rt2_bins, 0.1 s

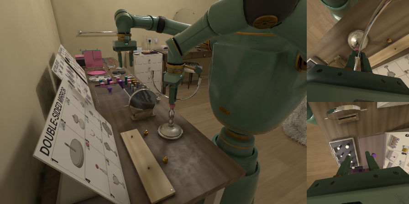R 493 -385 254, 0 0 -100, 100 5 0, 45. L 394 -68 171, 0 0 -100, 77 64 0, 17. Camera 721 429 459, -39 -80 -45, -90 43 2

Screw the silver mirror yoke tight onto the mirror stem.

0 128 128 128 128 128 128 151 128 128 127 128 128 85 255
